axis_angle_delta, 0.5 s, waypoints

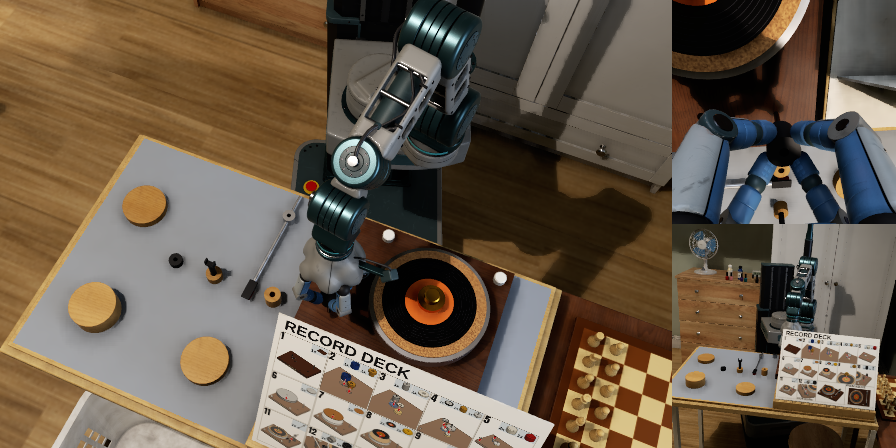R 511 -72 911, 11 -4 -99, 44 -89 8, 25, tips 0 -23 157, 21 0 157, 0 21 157, -23 0 157. Base. Camera 950 -46 2053, -45 -2 -89, -7 100 1

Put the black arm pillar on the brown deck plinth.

position: 0.0 -0.2 -4.4; gripper: 1.1; thumb: 0.0 0.4 -0.2; index: -1.1 0.1 -0.5; middle: 0.1 -1.1 -0.5; ring: 1.0 0.1 -0.4
base: 0.0 0.0 0.0
